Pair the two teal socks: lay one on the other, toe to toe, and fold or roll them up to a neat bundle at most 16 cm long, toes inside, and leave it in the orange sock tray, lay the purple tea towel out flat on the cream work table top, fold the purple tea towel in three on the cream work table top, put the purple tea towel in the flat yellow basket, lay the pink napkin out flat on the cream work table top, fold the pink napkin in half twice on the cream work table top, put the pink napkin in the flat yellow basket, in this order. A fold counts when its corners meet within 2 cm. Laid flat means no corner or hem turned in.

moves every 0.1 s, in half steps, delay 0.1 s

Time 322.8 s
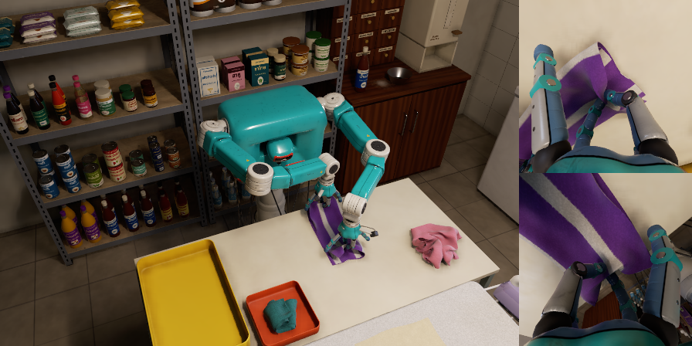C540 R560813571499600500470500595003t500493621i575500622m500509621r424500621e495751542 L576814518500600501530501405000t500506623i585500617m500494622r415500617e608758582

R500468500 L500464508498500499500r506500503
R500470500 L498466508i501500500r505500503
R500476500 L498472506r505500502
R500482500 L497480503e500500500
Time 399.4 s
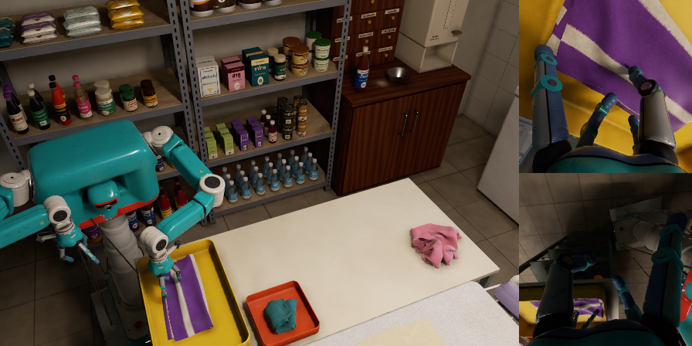C540 R338788491499600500547500588036t500475623i592500612m500524623r404500609e276737453 L410815481499600500598501518027t500552629i586500617m500512611r437500623e452763541

Lt500508498i498500502m500502498r503500500
Lt500508498i496500502
Lt500508498i499500500
Lt500508498i502500499m500501499
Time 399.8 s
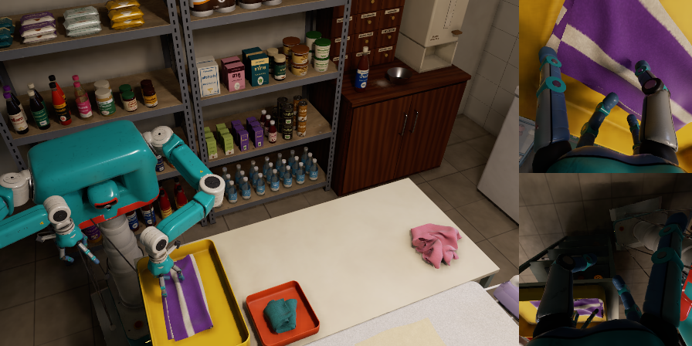C540 R338788491499600500547500588036t500475623i592500612m500524623r404500609e276737453 L410815481499600500598501518035t500562627i581500620m500514609r440500623e452764541

Lt500508497i502500499
Lt500508497i502500499m500500499
Lt500508497i502500499m500500499
Lt500508496m500500499
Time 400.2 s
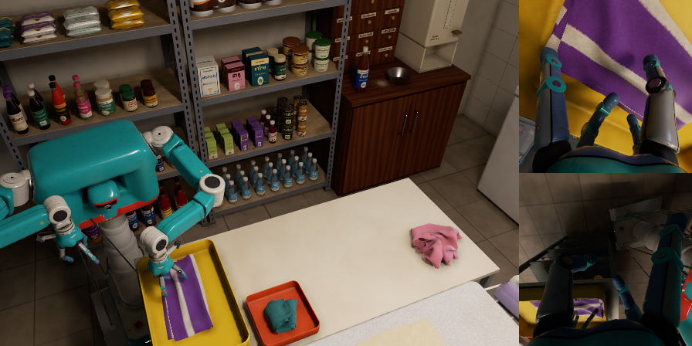C540 R338788491499600500547500588036t500475623i592500612m500524623r404500609e276737453 L410815481499600500598501518046t500574623i582500619m500514607r440500623e452764541

Lt500508496i502500499m500501499
Lt500507496i502500499m500501499
L497498501t500515488i499500500m500502495
L494504504t500513490i499500500
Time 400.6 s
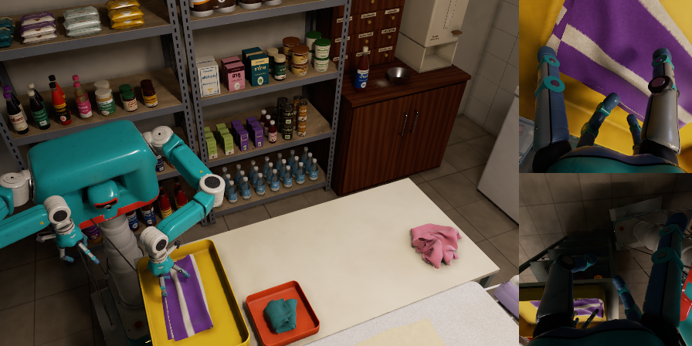C540 R338788491499600500547500588036t500475623i592500612m500524623r404500609e276737453 L410815481499600500598501518054t500582619i584500618m500515606r440500623e452763541

L491510505i501500499m500501496
L489510504503502499500i504500497m500501495
L492508503m500501495
Lm500501495
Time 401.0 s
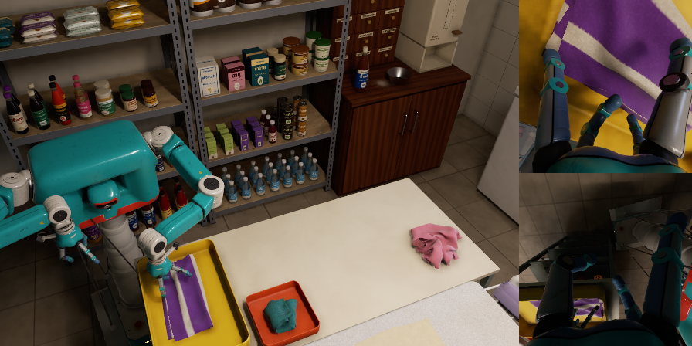C540 R338788491499600500547500588036t500475623i592500612m500524623r404500609e276737453 L409817482500600502598500517063t500594610i580500621m500517599r440500623e450765540

Lm500501495
Lt500501499m500501495
Lt500502498m500501495
Lt500489508i503500498m500496504
Lt500501500i506500496
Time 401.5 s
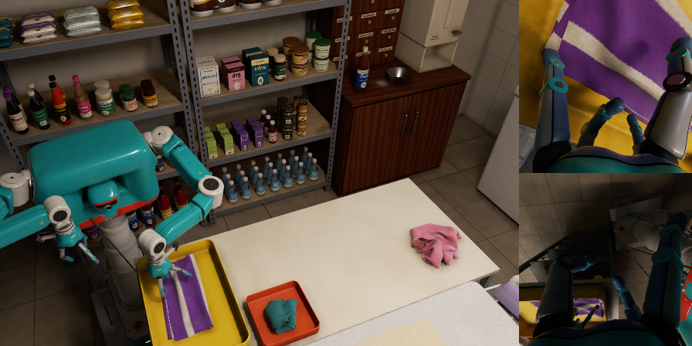C540 R338788491499600500547500588036t500475623i592500612m500524623r404500609e276737453 L409818482500600502598500517061t500593611i580500620m500518593r440500623e450765540

Lt500504497
hold
Lt500502498
hold
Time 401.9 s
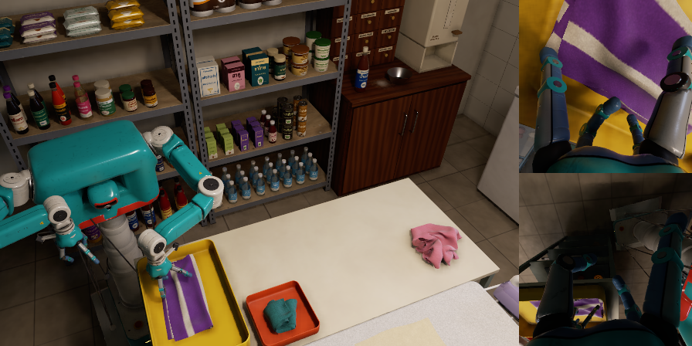C540 R338788491499600500547500588036t500475623i592500612m500524623r404500609e276737453 L409818482500600502598500517068t500596608i583500619m500514598r440500623e450765540

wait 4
Li502500498
Li504500498
hold
Li502500498
Li498500501
Li495500503
